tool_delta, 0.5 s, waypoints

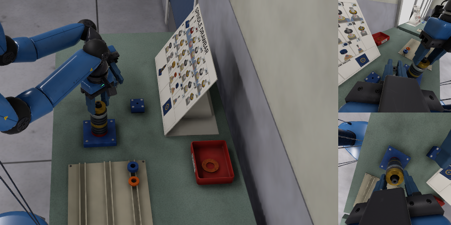R -155 1171 1163, 0 100 0, 69 0 73, 47. L -101 1156 1270, 54 34 -77, -82 0 -57, 14. Base. Camera 2175, 5 71 70, 100 -6 0

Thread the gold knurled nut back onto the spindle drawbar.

R501499501500500620490 L500500500500500500486 B500500500
